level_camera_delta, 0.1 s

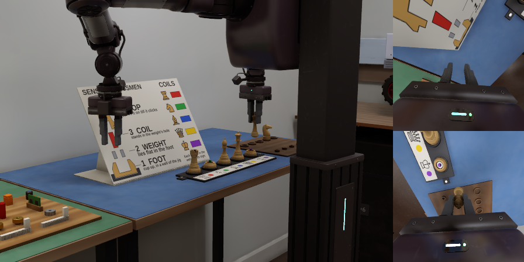R 205 318 1972, 0 100 0, -68 0 73, 22. L -231 303 1519, 0 100 0, 96 0 -29, 28. Base. Camera 429, 0 18 98, 100 0 0

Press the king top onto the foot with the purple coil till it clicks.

R492497466500483500479 L500500500500500500500 B500500500
